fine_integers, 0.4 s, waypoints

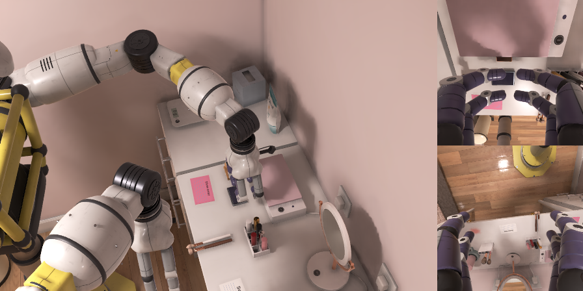R 550 -290 1087, 0 0 -100, -7 100 0, 202, tips 29 -117 235, 29 116 235, -29 116 235, -29 -116 235. L 821 89 835, -1 0 -100, 17 -99 0, 22, tips 29 26 209, 29 -22 209, -29 -22 209, -29 22 209. Camera 736 -968 2301, 0 66 -75, 99 -9 -7
54983,-29029,108660,-1027,31397,-8,20170,2948,-11667,23462,2948,11642,23470,-2948,11642,23470,-2948,-11645,23469,82081,8937,83472,-31285,-2686,156,2217,2948,2569,20946,2948,-2208,20883,-2948,-2207,20883,-2948,2215,20887

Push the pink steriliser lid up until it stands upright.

54980,-29037,108677,-1028,31398,3,20170,2948,-11659,23465,2948,11634,23473,-2948,11634,23473,-2948,-11634,23473,82144,8966,83189,-31343,-2532,-9,2495,2948,2509,21079,2948,-2489,20963,-2948,-2488,20964,-2948,2492,20967
